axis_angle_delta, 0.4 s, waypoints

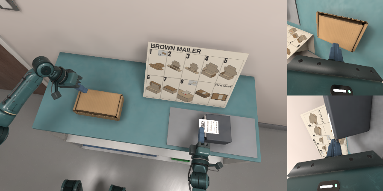R 508 -523 86, 98 -6 -17, -17 -1 -99, 0. L 604 17 145, 1 -47 -88, 7 88 -47, 0. Base. Camera 292 -292 938, 38 5 -93, 14 -99 0

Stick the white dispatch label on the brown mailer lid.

right position: 0.0 0.0 -0.2; rotation: 0.48 0.87 0.14 0.5
left position: 0.5 -0.8 -0.1; rotation: 0.93 -0.21 -0.31 2.6; gripper: 0.0
base: 0.0 0.0 0.0
